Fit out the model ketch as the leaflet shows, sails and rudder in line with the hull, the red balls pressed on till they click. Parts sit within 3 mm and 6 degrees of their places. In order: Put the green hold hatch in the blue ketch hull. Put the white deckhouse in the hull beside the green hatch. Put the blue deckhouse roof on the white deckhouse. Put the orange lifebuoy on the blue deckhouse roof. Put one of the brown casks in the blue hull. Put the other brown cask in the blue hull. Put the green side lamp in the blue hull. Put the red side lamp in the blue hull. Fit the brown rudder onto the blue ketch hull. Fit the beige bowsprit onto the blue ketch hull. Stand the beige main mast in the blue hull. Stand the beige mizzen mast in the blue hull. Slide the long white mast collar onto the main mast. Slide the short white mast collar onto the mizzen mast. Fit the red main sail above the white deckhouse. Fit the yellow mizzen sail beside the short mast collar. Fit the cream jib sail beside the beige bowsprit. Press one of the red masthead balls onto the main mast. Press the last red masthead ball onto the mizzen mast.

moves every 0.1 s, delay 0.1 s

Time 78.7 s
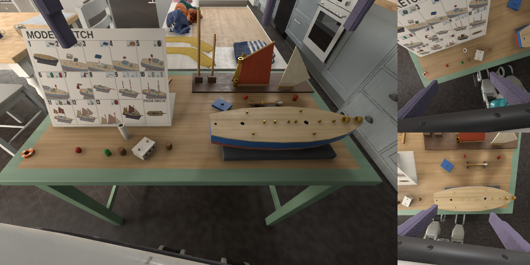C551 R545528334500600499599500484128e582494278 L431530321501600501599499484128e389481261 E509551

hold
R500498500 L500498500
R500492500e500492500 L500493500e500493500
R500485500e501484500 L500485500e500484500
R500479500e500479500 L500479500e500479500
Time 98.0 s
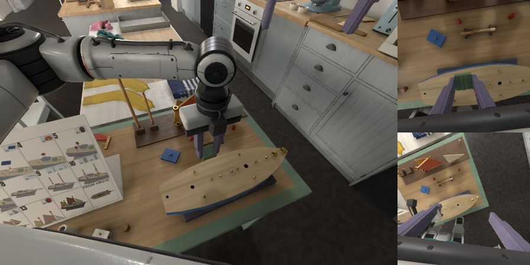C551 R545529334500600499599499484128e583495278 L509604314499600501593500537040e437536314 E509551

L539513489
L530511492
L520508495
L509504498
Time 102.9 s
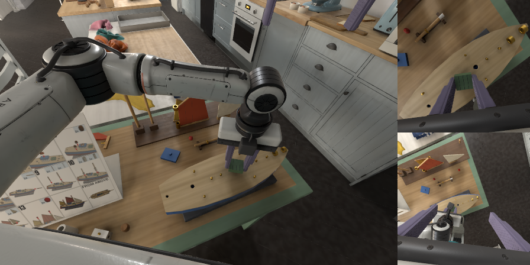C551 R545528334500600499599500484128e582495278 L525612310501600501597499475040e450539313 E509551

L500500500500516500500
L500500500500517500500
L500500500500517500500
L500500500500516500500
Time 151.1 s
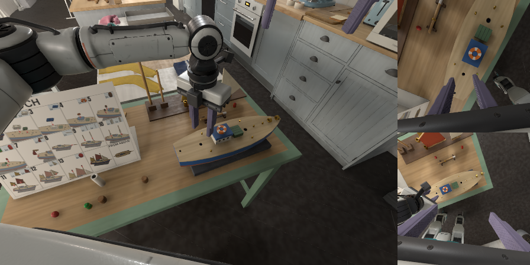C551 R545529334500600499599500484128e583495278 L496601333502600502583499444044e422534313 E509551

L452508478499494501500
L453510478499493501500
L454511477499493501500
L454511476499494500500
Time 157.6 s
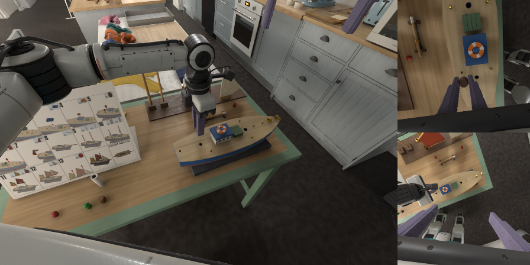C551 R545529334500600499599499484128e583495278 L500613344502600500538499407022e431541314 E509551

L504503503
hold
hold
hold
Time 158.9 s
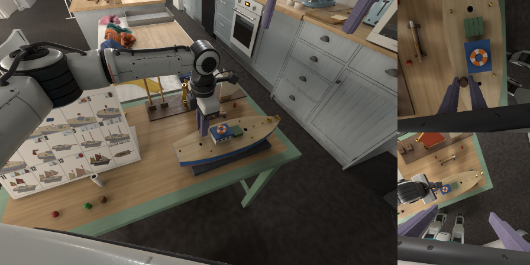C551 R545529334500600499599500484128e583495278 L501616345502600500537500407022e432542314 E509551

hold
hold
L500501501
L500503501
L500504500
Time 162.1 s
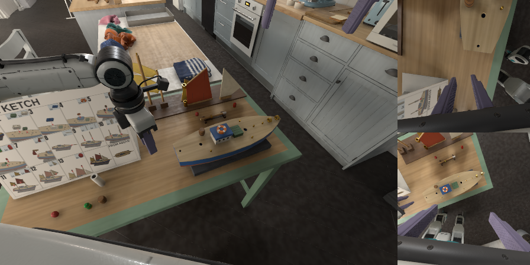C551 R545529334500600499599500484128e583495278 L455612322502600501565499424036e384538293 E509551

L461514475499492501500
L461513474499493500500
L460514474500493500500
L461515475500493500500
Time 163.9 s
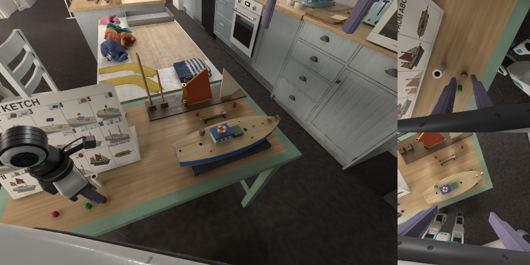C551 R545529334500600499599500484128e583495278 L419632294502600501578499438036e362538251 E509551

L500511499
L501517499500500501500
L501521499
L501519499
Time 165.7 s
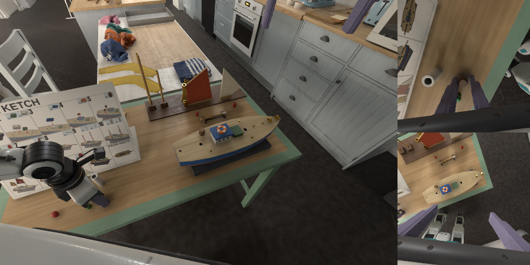C551 R545529334500600499599500484128e583495278 L419643294501600501578500438024e363541257 E509551

L500500500500500500496
hold
L500500500500500500496
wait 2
L500490500
L501478501
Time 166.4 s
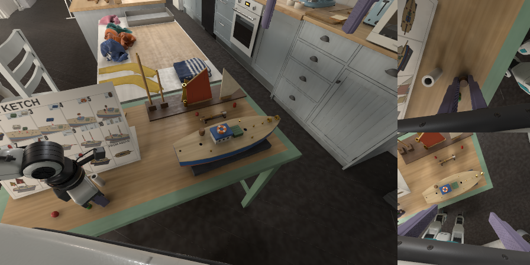C551 R545529334500600499599500484128e583495278 L419643294501600501578500438022e363540256 E509551

L505468505500501500500
L512463509
L521467516499503500500
L530473523499504500500
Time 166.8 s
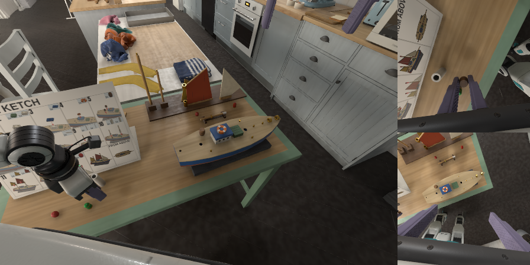C551 R545529334500600499599500484128e583495278 L422631296501600501578500437022e362539255 E509551

L536477526500505500500e517501546
L539479526500505499500e521498547
L540481522500506499500
L542484517500508500500
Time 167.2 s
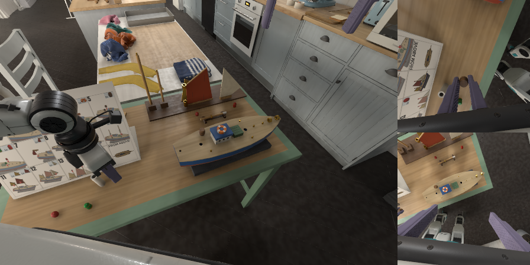C551 R545529334500600499599499484128e582495278 L438618308501600500572499431022e372539278 E509551

L544485515501509500500
L545486514501509499500
L546486513500509499500
L547487512500509500500
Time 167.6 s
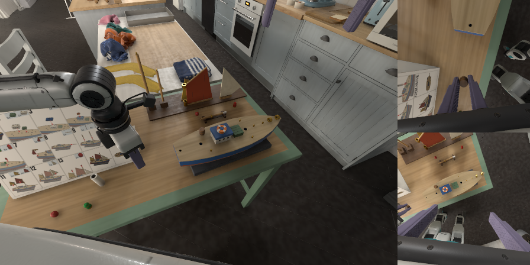C551 R545529334500600499599499484128e582495278 L458612314502600501563499422022e387538295 E509551

L547491511500508500500e542495530
L547495512501508499500e542496526
L547499511501508499500e543499522
L547501510500508499500e545501519
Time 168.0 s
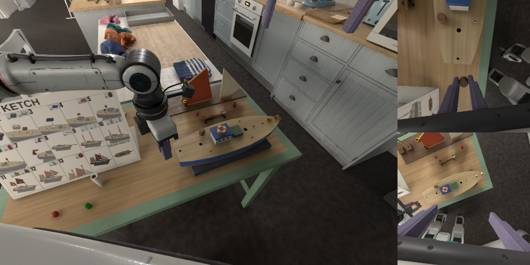C551 R545529334500600499599499484128e582495278 L478608319501600500552500415022e406537308 E509551

L548501511500508499500
L547502511501508499500
L540506509501507499500
L531509508501505499500
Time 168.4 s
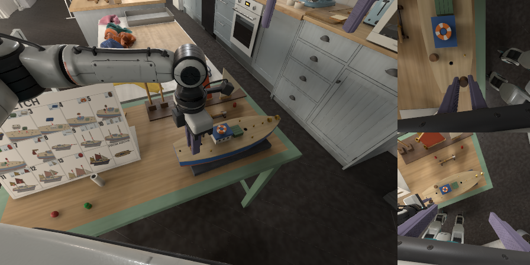C551 R545529334500600499599499484128e583495278 L497609323501600499543499409022e422538313 E509551

L521510506501503500500
L514508505501502500500
L509505503
L505503502500501499500
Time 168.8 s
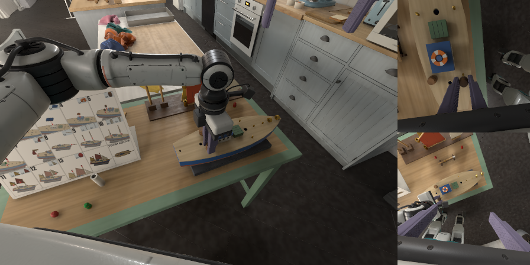C551 R545529334500600499599499484128e583495278 L508613326501600500537500407022e433540314 E509551

hold
hold
hold
L500501500
L501502500
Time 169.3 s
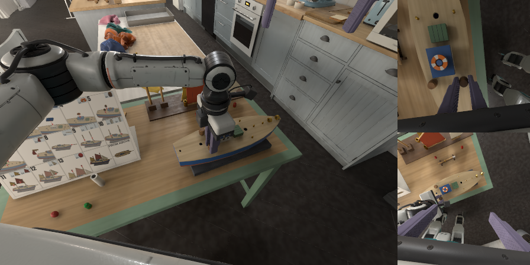C551 R545529334500600499599500484128e583495278 L509614326502600500536499407022e433541314 E509551

L501503500
hold
L500502500
L500502500
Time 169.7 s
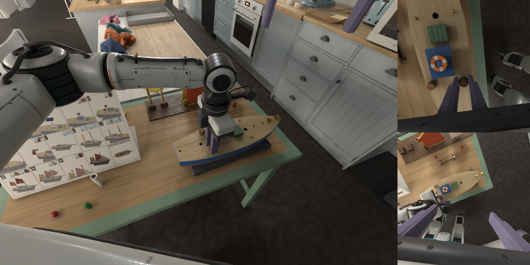C551 R545529334500600499599500484128e583495278 L509614327502600500536499407022e434541314 E509551

L500503500
L500503500
hold
hold
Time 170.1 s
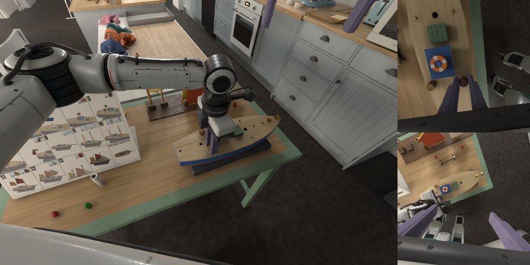C551 R545529334500600499599500484128e583495278 L509616327502600500536499407022e434542314 E509551

hold
L500501500
L499503500
L499504500
L500504500
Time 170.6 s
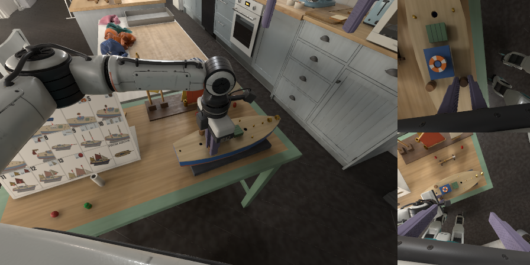C551 R545529334500600499599500484128e583495278 L509617326502600500536499407022e433542314 E509551

hold
hold
hold
L500502500500500500514
L500502500500500500512
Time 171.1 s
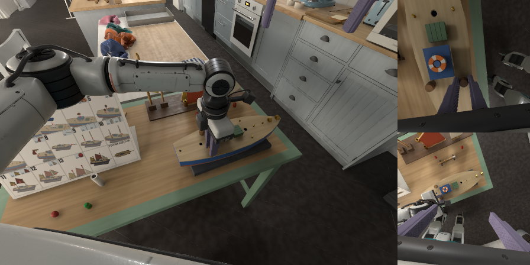C551 R545529334500600499599500484128e583495278 L509617327502600500537499407022e434542314 E509551

hold
hold
hold
hold
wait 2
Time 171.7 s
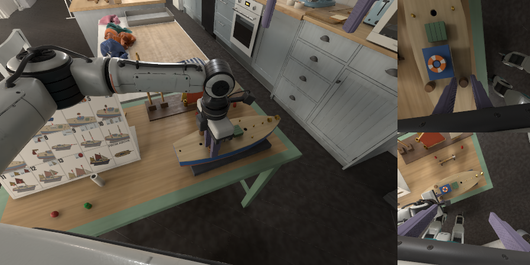C551 R545529334500600499599500484128e583495278 L509617326502600500537499407034e433543314 E509551

L500489499
L499479499e499486500
L491475498500498500500
L481477496500496500500
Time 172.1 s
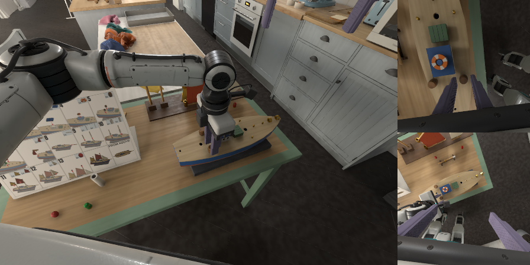C551 R545529334500600499599500484128e583495278 L507611326502600500538500407034e431539314 E509551

L468487493500494500500
L457498491499492501500
L453502489499491500500
L453502488499491500500
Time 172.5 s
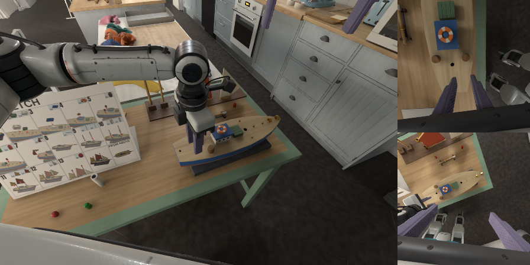C551 R545529334500600499599500484128e583495278 L490607322502600501548500412034e414538311 E509551

L454502488500491501500e456498483
L454503489500491501500e458497480
L454505488499492501500
L454509486499492500500
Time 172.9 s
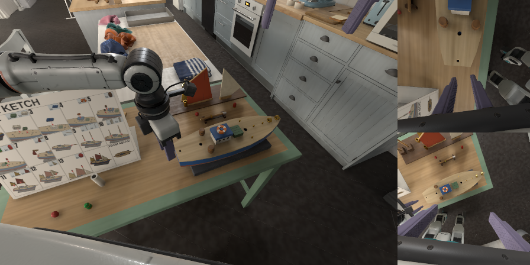C551 R545529334500600499599500484128e583495278 L472608318502600501558500418034e400537304 E509551

L456513484499492500500
L457515484499492501500
L457515485500493501500
L456516484500493501500
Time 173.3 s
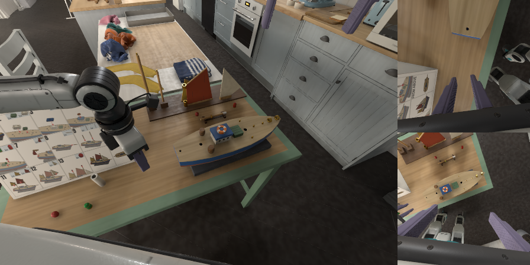C551 R545529334500600499599500484128e583495278 L453614311502600501567499426034e382539291 E509551

L456516484499493500500
L457517483499493500500
L458518482500494501500
L459518481500496501500
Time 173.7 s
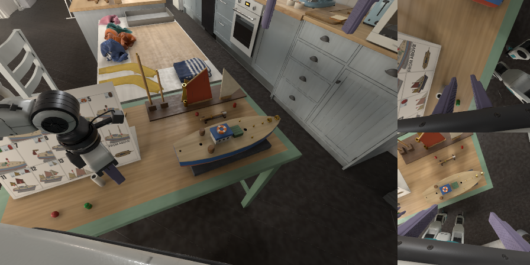C551 R545529334500600499599500484128e583495278 L432622303502600501575499434034e366540266 E509551

L461519479500497500500
L462519476500498500500
L463519477500498501500
L466521480
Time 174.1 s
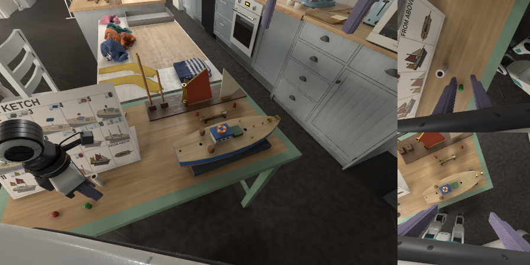C551 R545529334500600499599500484128e583495278 L415631293502600501578499437034e361537246 E509551

L477524488500499500500
L489526495
L497521499
L500515500
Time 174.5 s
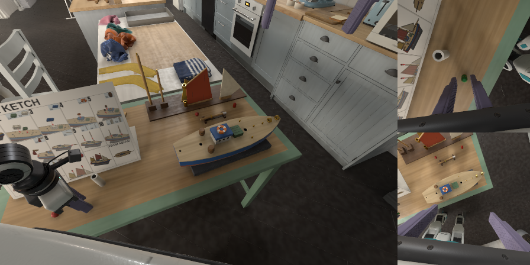C551 R545529334500600499599500484128e583495278 L409641289502600501578499438034e361536243 E509551

L500509500
L501504500
L501501500
hold
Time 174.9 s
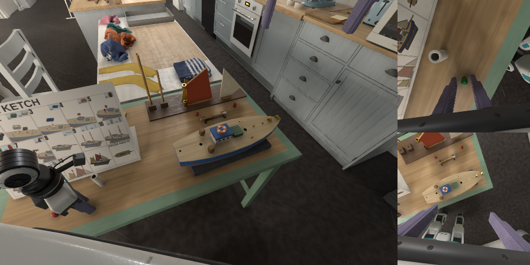C551 R545529334500600499599500484128e583495278 L409644289502600501578499438034e361536245 E509551

hold
L500500500500500500496
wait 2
L500500500500500500496
hold
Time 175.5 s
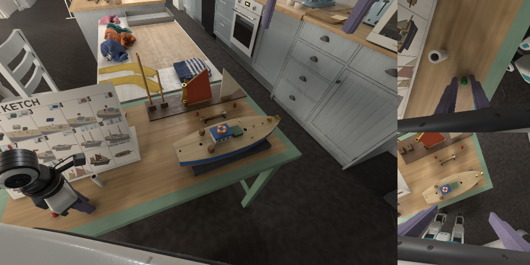C551 R545529334500600499599500484128e583495278 L409644289502600501578499438025e361536245 E509551

L500500500500500500496
hold
L500500500500500500496
hold
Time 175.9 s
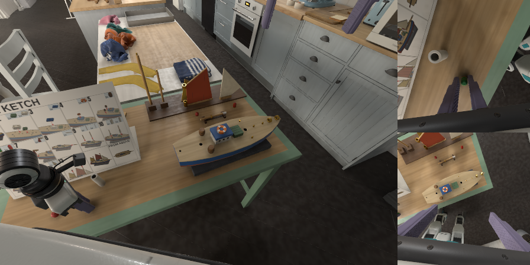C551 R545529334500600499599500484128e583495278 L409644289502600501578499438017e361536245 E509551

L500500500500500500496
hold
L500500500500500500496
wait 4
L500489500
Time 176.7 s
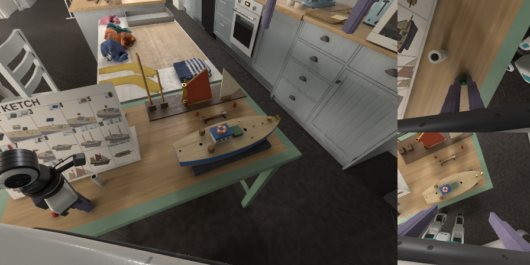C551 R545529334500600499599500484128e583495278 L409644289502600501578499438015e361536245 E509551

L502477501e498499487
L506467505
L512463510500499500500
L525469515499498500500
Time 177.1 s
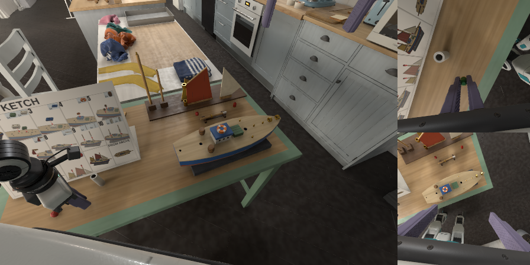C551 R545529334500600499599500484128e582495278 L411632291502600502578500438015e360535241 E509551

L537477520499497500500
L543481523500496500500
L544483522500496500500e516504555
L543483520500496500500
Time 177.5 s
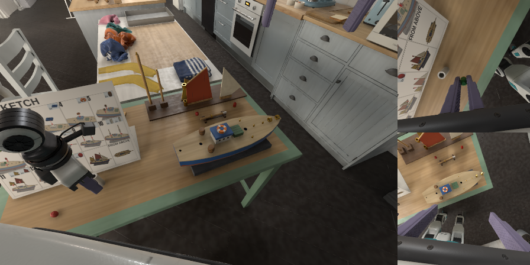C551 R545529334500600499599499484128e583495278 L426622299502600501581499442015e365539262 E509551

L543484519500496500500
L545487513500495499500
L547489507500494499500
L549490504500493500500
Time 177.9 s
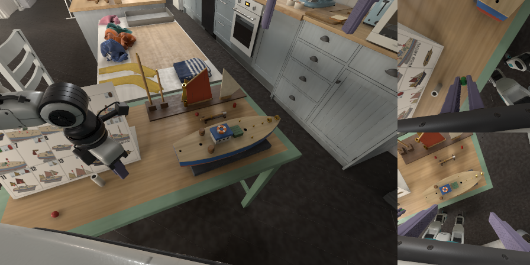C551 R545529334500600499599499484128e583495278 L443616306501600501585500447015e373540279 E509551

L551490504500492500500
L551490504500492499500e543497538
L550490505501493499500e544495533
L550490504500493499500e546496529
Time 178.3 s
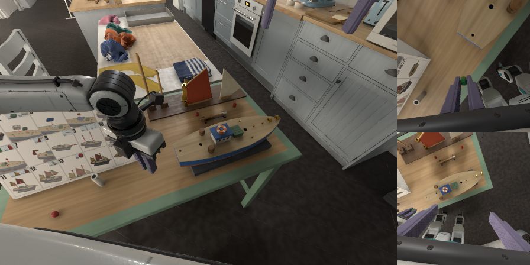C551 R545529334500600499599499484128e583495278 L468611308501600501591500458015e395539302 E509551

L550490503500492499500
L550491501500493499500
L550494499500494499500
L550497497501494499500
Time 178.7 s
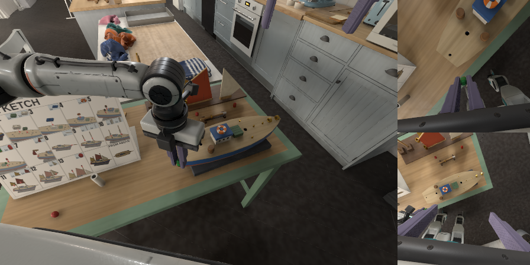C551 R545529334500600499599499484128e583495278 L490607310501600501595500468015e417538311 E509551

L551499495501495499500
L552500495500496499500e551498505
L552501495500495499500
L552501494500495499500
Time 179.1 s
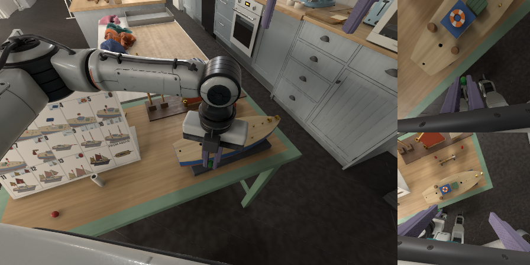C551 R545529334500600499599499484128e583495278 L512607308500600501597500476015e440538314 E509551

L550501493501495499500
L543500495501496499500
L535500497500497499500
L525500498500498499500
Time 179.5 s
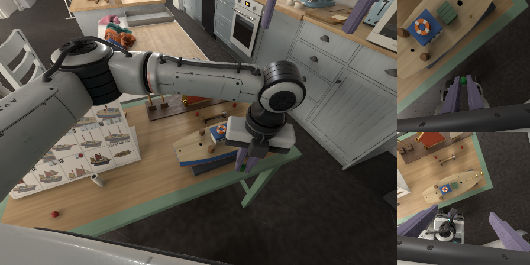C551 R545529334500600499599499484128e583495278 L532607305500600501599500483015e459539311 E509551

L517500498
L511500499501499499500
L506500500
hold
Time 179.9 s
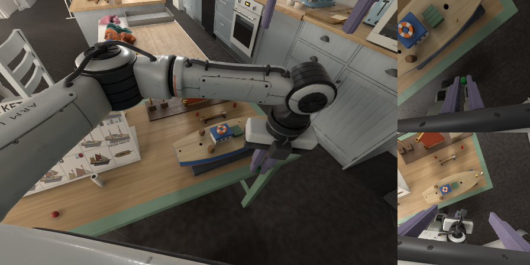C551 R545529334500600499599499484128e583495278 L539607305501600502599499485015e464539310 E509551

hold
hold
B504500500
B515500500
B530500500
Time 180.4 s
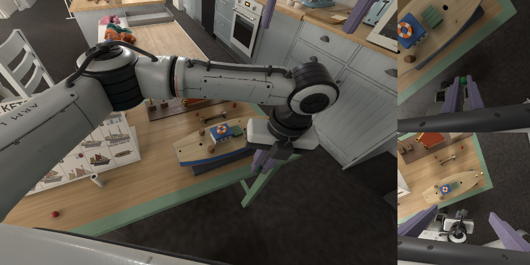C550 R545529334500600500599500484128e583495280 L540607305501600502599499485015e464539312 E509551

B544500500
B553500500
B555500499
B551500499
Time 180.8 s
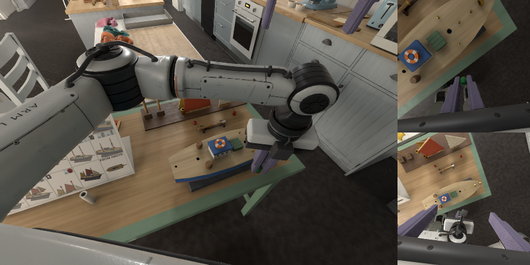C551 R545529334500600499599500484128e583495281 L539607305501600502599499485015e465539313 E509551

B542500500
B529500500
B513500500
hold
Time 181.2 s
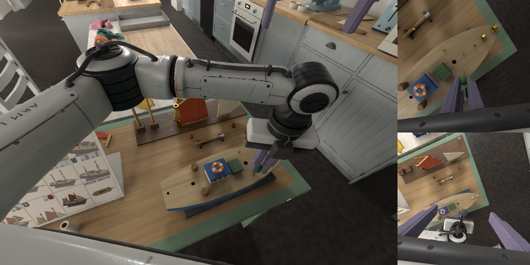C551 R545530334500600499599500484128e583495277 L539607304501600501599499485015e464539309 E509551

hold
hold
hold
hold
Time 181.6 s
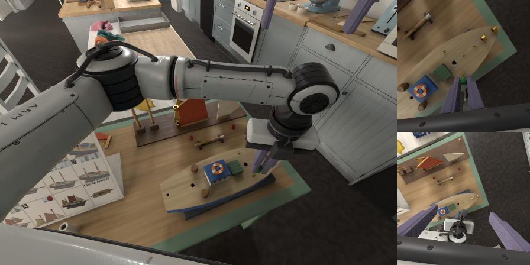C551 R545529334500600499599500484128e583495278 L540607305501600502599499485015e464539310 E509551

hold
L500502499
L500504500
L499509500
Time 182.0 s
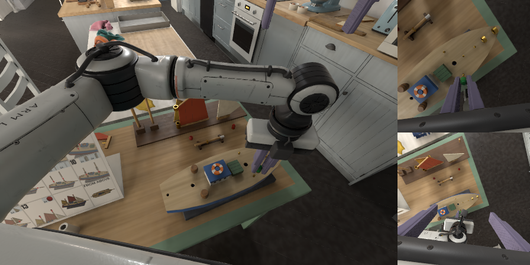C551 R545529334500600499599500484128e583495278 L540608305501600502599499485015e464540310 E509551

L499512500
L500511500499499500500
L500509500
L500506500
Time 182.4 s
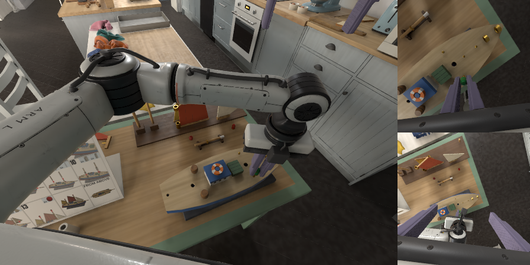C551 R545529334500600499599500484128e583495278 L539612305501600501599499486015e464542310 E509551

L500503500
hold
hold
hold
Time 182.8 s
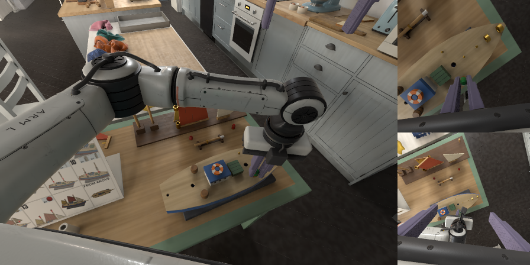C551 R545529334500600499599500484128e583495278 L539613305501600501599499486015e464543310 E509551

L500501500
L500503500
L500503500
L500502500
L500502500
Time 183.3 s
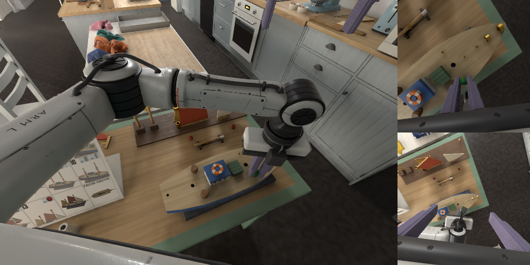C551 R545529334500600499599500484128e583495278 L539614305501600501599499486015e464543309 E509551

L500503499
L500503499
L500502500
L500501500
